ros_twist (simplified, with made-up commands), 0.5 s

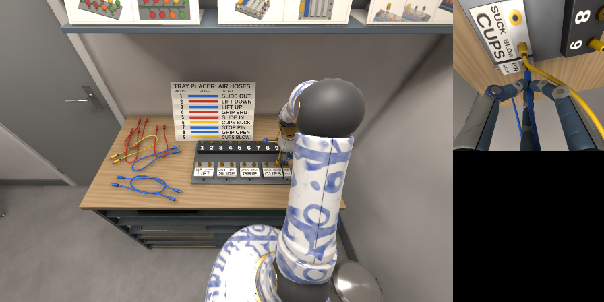R 508 -123 110, 7 -26 -96, 75 -63 23, 4, tips 0 -10 148, 7 7 147, -9 5 148. Base. Head 0 50. Camera 17 151 733, 64 0 -77, 0 -100 0

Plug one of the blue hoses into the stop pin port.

twist: {linear: {x: 0.000, y: -0.013, z: -0.017}, angular: {x: 0.00, y: 0.00, z: 0.00}}
gripper: {position: 0.000}
thumb: {thumb_x: 0.000, thumb_y: 0.000, thumb_z: 0.000}
index: {index_x: 0.000, index_y: 0.000, index_z: 0.000}
middle: {middle_x: 0.000, middle_y: 0.000, middle_z: 0.000}
cmd_vel: {linear: {x: 0.000, y: 0.000}, angular: {z: 0.000}}
head: {pan: 0.00, tilt: 0.00}
